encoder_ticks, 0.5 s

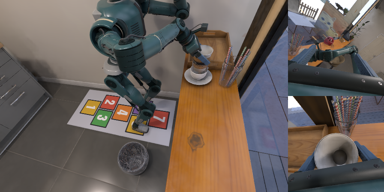R joints 113 48 -110 125 -122 63 77, 500 -140 152, 68 14 -72, 20 -98 -1, 97. L joints 74 6 -19 135 -117 92 58, 318 -23 437, 43 -89 -13, -80 -45 41, 110. Torso joints 378. Camera 423 -778 597, -26 59 -77, 96 26 -13
3331,2596,800,3473,659,2765,2921,97,2893,2121,1833,3585,716,3100,2710,110,378

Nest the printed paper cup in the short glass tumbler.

3359,2603,821,3482,698,2787,2903,105,2893,2121,1833,3585,716,3100,2710,110,378
